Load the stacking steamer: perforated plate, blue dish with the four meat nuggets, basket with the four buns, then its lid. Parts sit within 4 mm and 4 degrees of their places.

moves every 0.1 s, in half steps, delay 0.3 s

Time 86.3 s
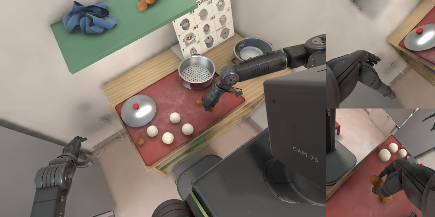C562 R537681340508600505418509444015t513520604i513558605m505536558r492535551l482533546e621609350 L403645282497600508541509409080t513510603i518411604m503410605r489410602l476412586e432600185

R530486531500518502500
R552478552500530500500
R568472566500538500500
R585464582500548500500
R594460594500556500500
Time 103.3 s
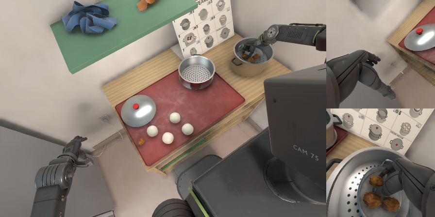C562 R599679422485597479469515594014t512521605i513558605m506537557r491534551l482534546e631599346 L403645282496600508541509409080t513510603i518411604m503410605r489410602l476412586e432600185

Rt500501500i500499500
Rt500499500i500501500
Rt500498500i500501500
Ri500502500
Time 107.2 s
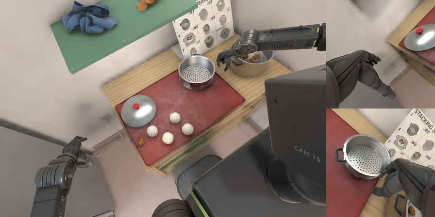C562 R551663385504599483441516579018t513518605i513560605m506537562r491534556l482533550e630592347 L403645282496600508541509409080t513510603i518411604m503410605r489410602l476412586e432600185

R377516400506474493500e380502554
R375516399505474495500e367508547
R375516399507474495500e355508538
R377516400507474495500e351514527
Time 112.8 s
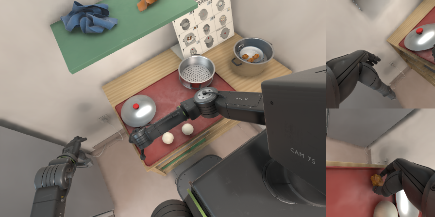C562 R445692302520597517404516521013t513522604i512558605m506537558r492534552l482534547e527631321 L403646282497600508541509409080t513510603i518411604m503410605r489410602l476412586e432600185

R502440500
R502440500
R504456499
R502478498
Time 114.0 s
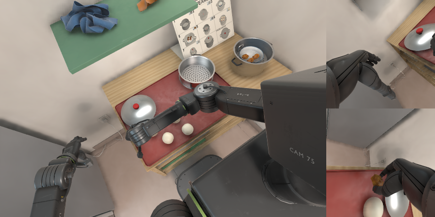C562 R446679303519597517404516522013t513522604i512558605m506537558r492534551l482534546e528626327 L403646282497600508541509409080t513510603i518411604m503410605r489410602l476412586e432600185

R613482584500512500500e581442597
R622482590500514498500e587408599
R627484593498514498500e597412589
R629482595498514498500e611436573
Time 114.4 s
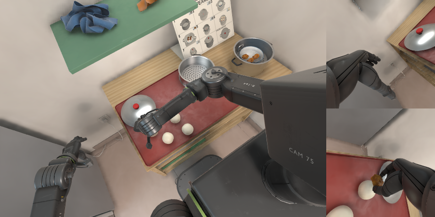C562 R461674314519597517405514527013t513522604i512558605m506537558r492534551l482534546e539619342 L403645282497600508541509409080t513510603i518411604m503410605r489410602l476412586e432600185

R629482595497514497500e628462561
R629482595498514498500e637470548
R629484594498514498500e640474534
R629484594500514498500e642472523
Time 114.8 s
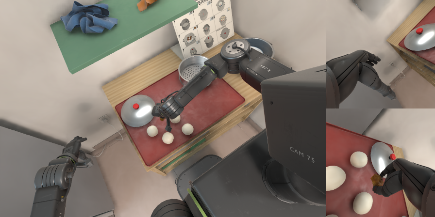C562 R483672331520597515407514534013t513522604i512558605m506537558r492534551l482534546e558607356 L403646282497600508541509409080t513510603i518411604m503410605r489410602l476412586e432600184

R627484593500514498500e643470511
R627484595500514498500
R627484595500516498500
R629484595498516498500
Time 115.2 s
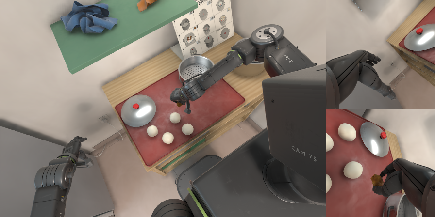C562 R505669348522597513410515542013t513522604i512558605m506537558r492534551l482534546e584602361 L403646282497600508541509409080t513510603i518411604m503410605r489410602l476412586e432600184

R629484594498514498500
R627482593500514498500e620474456
R625484593500514498500
R625482593500514500500
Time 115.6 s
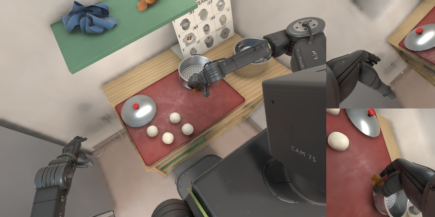C562 R527666365523597510414516549013t513522604i512558605m506537558r492534551l482534546e609598357 L403645282497600508541509409080t513510603i518411604m503410605r489410602l476412586e432600184

R625484593500514500500
R625482595502514500500
R625484593502514498500t502505499i501496500m500500499
R625482593500514498500
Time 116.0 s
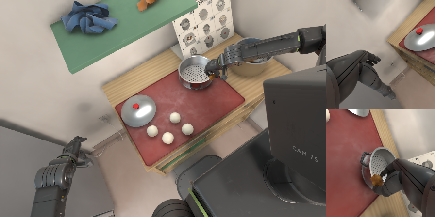C562 R549663382524597508419516556013t513522604i512558605m506537558r492534551l482534546e628595348 L403645282497600508541509409080t513510603i518411604m503410605r489410602l476412586e432600185

R625484593500514498500
R625482593500514498500
R625482593502514498500t499504499
R625484593502514498500
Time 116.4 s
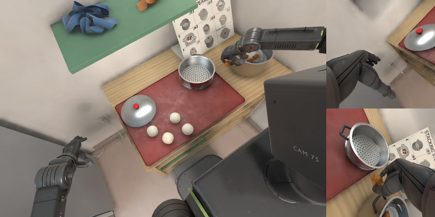C562 R571660399525597506424516563013t514522604i513559605m506537557r492534551l482534546e637595341 L403645282497600508541509409080t513510603i518411604m503410605r489410602l476412586e432600185

R623488592502512500500
R615504584502512500500e486498515
R600524575502512498500e476502525
R574552555e469510530
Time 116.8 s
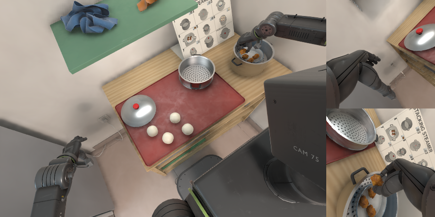C562 R593658416525597504429516569013t513522604i513559605m506537557r492534551l482534546e639595339 L403645282496600508541509409080t513510603i518411604m503410605r489410602l476412586e432600185

R550568535e469516530
R525568518500502498500
R509556506
R502536500
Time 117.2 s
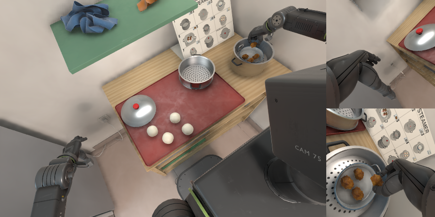C562 R607665427525597502433516573013t513522604i513559605m506537557r492534551l482534546e634596343 L403645282496600508541509409080t513510603i518411604m503410605r489410602l476412586e432600185

hold
hold
R498498498t501504499
hold
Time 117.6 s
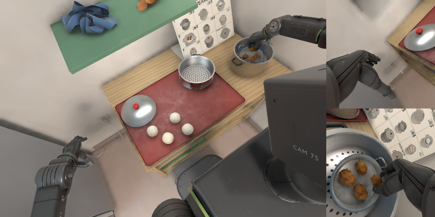C562 R609673428526597502434516573013t513522604i513559605m506537557r492534551l482534546e632598345 L403645282496600508541509409080t513510603i518411604m503410605r489410602l476412586e432600185

R498500498
R499510496
R497522495
R499530496
R498530498
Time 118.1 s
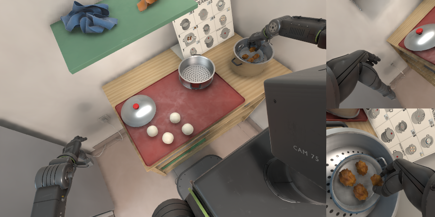C562 R609673428526597502434516573013t513522604i513559605m506537557r492534551l482534546e631599345 L403645282496600508541509409080t513510603i518411604m503410605r489410602l476412586e432600185

R500518498
R500508498
hold
hold
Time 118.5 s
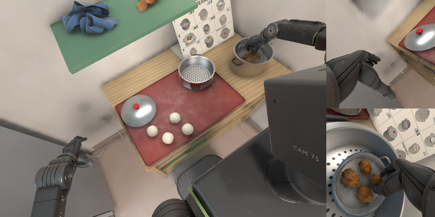C562 R608678428526597502434516573013t513522604i513559605m506537557r492534551l482534546e630600346 L403645282496600508541509409080t513510603i518411604m503410605r489410602l476412586e432600185

hold
hold
hold
R499498496
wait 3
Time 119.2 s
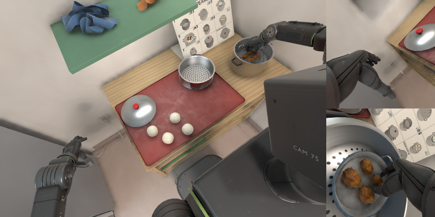C562 R608679428526597502434516573013t513522604i513559605m506537557r492534551l482534546e630600346 L403645282496600508541509409080t513510603i518411604m503410605r489410602l476412586e432600185

hold
R500496498
R500494498
R500494500
R502496500
R502498500
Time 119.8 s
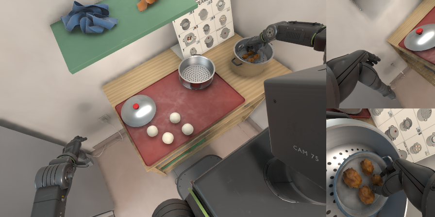C562 R608679428526597502434516573013t513522604i513559605m506537557r492534551l482534546e630600346 L403645282496600508541509409080t513510603i518411604m503410605r489410602l476412586e432600185

R502502498
hold
R500500498
hold
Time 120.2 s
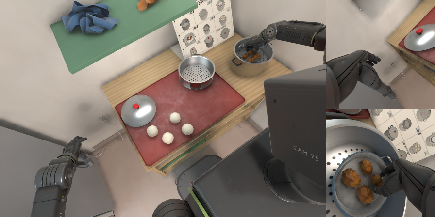C562 R608678428526597502433516573013t513522604i513559605m506537557r492534551l482534546e630600346 L403645282496600508541509409080t513510603i518411604m503410605r489410602l476412586e432600185

hold
Rt500502500i500498500
Rt501500500i500499500
Rt500499500i500501500
Rt500498500i500502500
hold
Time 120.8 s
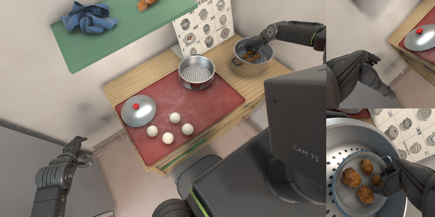C562 R608679428526597502434516573014t513522604i513559606m506537557r492534551l482534546e630600346 L403645282496600508541509409080t513510603i518411604m503410605r489410602l476412586e432600185

hold
hold
Rt500499500m500500501
hold
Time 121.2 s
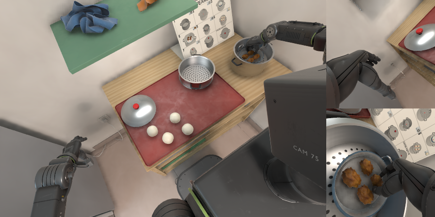C562 R608679428526597502434516573016t514520604i513561606m506537557r492534551l482534546e630600346 L403645282496600508541509409080t513510603i518411604m503410605r489410602l476412586e432600185

hold
Rr500500501
Rl500500501
hold
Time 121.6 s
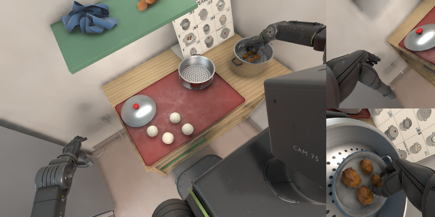C562 R608679428526597502434516573017t513519604i513561606m506537558r492534551l482534546e630600346 L403645282496600508541509409080t513510603i518411604m503410605r489410602l476412586e432600185

hold
R500494498
R500482498
R500468498m500500501r500500501
R500456498m500500502l500500501
R500448498t499499500m500500503r500500502
R500442498
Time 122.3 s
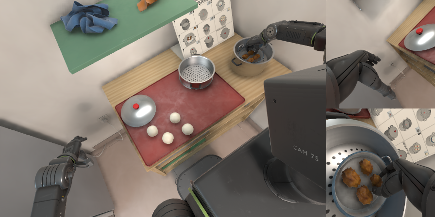C562 R608677428526597502434516573017t513519604i513561606m506537558r492534552l482534547e631600346 L403645282496600508541509409080t513510603i518411604m503410605r489410602l476412586e432600185

R500450498m500500502l500500501
R500470498r500500501
Rm500500501
hold
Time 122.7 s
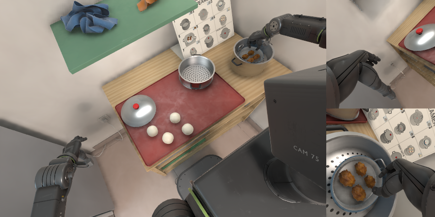C562 R608668428526597503434516573018t513519604i513561606m506537561r492534554l482534548e634597344 L403645282496600508541509409080t513510603i518411604m503410605r489410602l476412586e432600185

hold
R498498491503504507500t500494500i500505499
R494498482505508515500t500489500i500510499
R489496473509512524500t500484500i500515500
R486496468510516529500t500483500i500516500
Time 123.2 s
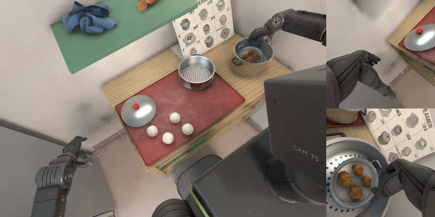C562 R608666428526597502434516573018t513518604i513561606m506537562r492534555l481534549e634597343 L403645282496600508541509409080t513510603i518411604m503410605r489410602l476412586e432600185

R485498466512516531500
R483500464514516532500i500506500
R483502464514514532500
R485506466514514530500
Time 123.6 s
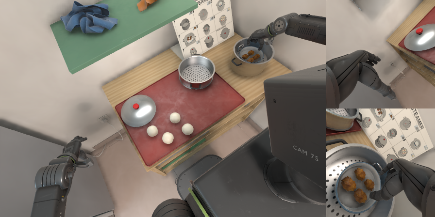C562 R606666424512599506438503579044t512501605i513578605m506537562r492534555l481534549e640596337 L403645282496600508541509409080t513510603i518411604m503410605r489410602l476412586e432600185

R488518473511510523500
R492530480507508516500
R496538489504504509500
R499540494
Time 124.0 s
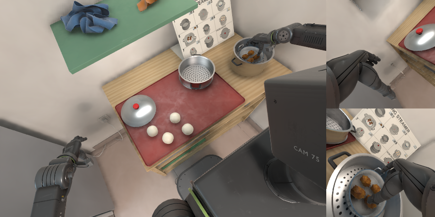C562 R603667418495599514447486583050t513497604i513582605m506537562r492534555l481534549e645596331 L403645282496600508541509409080t513510603i518411604m503410605r489410602l476412586e432600185

R501538496
R500530498
R500518498
R500508498
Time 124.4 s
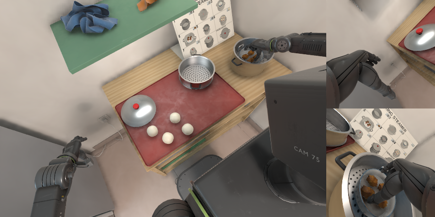C562 R602673417490598517450481584050t513497604i513582605m506537562r492534555l481534549e644597332 L403645282496600508541509409080t513510603i518411604m503410605r489410602l476412586e432600185

R498502500
R497500503
R497498505t501499500
R497498505
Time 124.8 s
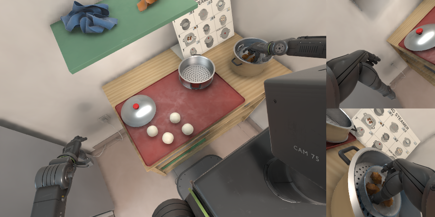C562 R602677417490598517450481584049t512497604i513582605m506537562r492534555l481534549e644598333 L403645282496600508541509409080t513510603i518411604m503410605r489410602l476412586e432600185

R497498505
hold
hold
hold
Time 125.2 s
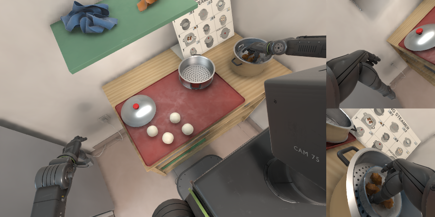C562 R601677418490598517450481584050t513497604i513582605m506537562r492534555l481534549e643598334 L403645282496600508541509409080t513510603i518411604m503410605r489410602l476412586e432600185

R504498493
R507498487
R507498487
hold
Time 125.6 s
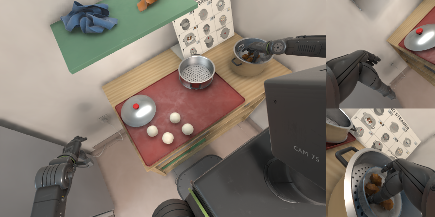C562 R601677418490598517450481584050t513497604i513582605m506537562r492534555l481534549e643598334 L403645282496600508541509409080t513510603i518411604m503410605r489410602l476412586e432600185

hold
hold
R514500501
R527500506
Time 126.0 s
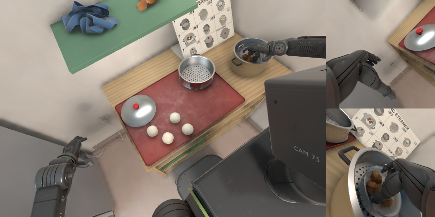C562 R601677417490598517450481584049t513497605i513582605m506537562r492534555l481534549e644598333 L403645282496600508541509409080t513510603i518411604m503410605r489410602l476412586e432600185

R540500515
R544498522500500500500
R541498527
R531498525
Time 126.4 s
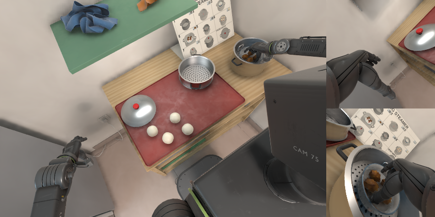C562 R605677418490598516450481584050t513497605i513582605m506537562r492534555l481534549e644598333 L403645282496600508541509409080t513510603i518411604m503410605r489410602l476412586e432600185

R519498518
hold
R502500502
R500498502
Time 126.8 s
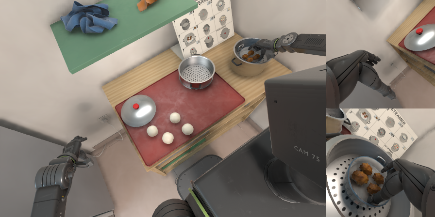C562 R611677423490598516450481584050t513497604i513582605m506537562r492534555l481534549e642599335 L403645282496600508541509409080t513510603i518411604m503410605r489410602l476412586e432600185

R497498503
R497498505
hold
R498498502
